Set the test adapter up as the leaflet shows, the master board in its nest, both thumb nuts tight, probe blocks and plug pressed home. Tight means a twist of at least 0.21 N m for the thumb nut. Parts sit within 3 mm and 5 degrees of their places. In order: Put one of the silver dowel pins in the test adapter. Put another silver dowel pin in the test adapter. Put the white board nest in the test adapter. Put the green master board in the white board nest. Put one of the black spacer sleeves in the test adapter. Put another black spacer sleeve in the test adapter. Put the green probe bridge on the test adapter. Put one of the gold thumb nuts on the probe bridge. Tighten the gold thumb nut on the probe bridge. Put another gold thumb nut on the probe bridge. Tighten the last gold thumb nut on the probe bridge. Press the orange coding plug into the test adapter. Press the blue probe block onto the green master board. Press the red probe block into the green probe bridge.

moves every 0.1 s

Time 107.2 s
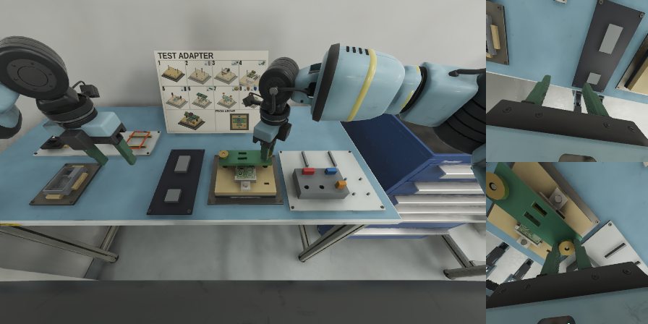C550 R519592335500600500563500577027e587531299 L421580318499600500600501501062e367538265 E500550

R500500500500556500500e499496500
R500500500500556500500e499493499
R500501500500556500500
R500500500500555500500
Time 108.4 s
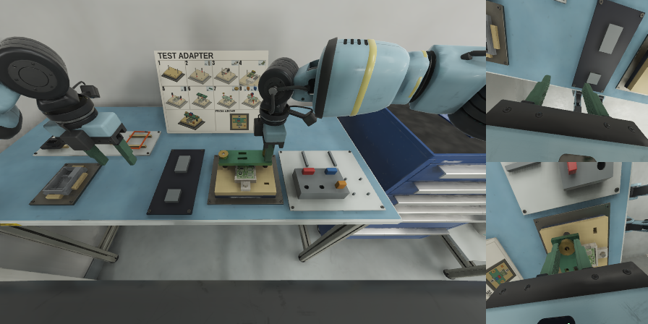C550 R518592335500600500493500400027e585524298 L421580318499600500600501501062e367538265 E500550

R500500500500512500500
hold
hold
R500500500500499500514
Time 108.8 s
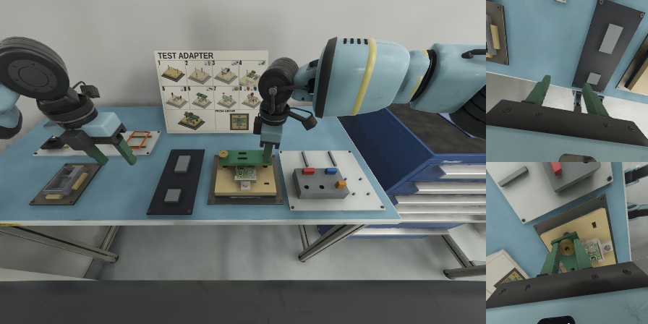C550 R518592335500600500483500402027e585524298 L421580318499600500600501501062e367538265 E500550

R500500500500499500510
hold
hold
R500500500500496500500
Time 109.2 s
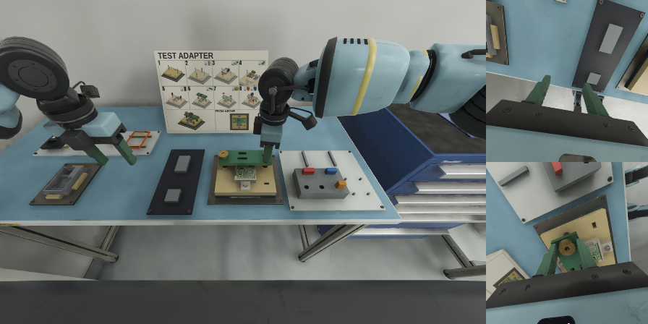C550 R518592335500600500483500401037e585524298 L421580318499600500600501501062e367538265 E500550

R500500500500477500500
R501500500500456500500
R501500500500446500500
R500500500500445500500e501504501
